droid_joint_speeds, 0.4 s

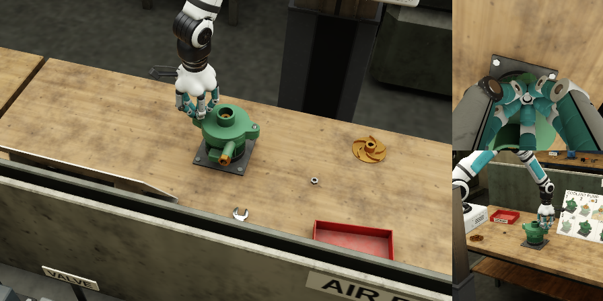R joints 30 45 101 0 34 -170, 525 -270 136, 0 0 -100, -77 64 0, 14, tips 0 -16 147, 14 -4 147, 8 12 147, -9 12 147, -15 -4 147. Torso joints 830. Base. Camera 1416 52 1090, -62 -17 -76, -27 96 1

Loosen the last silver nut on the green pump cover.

[0.00, 0.00, 0.00, 0.00, 0.00, 0.77, 0.89, 0.000, -0.013, 0.003, 0.014, -0.004, 0.003, 0.008, 0.010, 0.003, -0.008, 0.009, 0.002, -0.012, -0.004, 0.002, 0.000, 0.000, 0.000, 0.000]
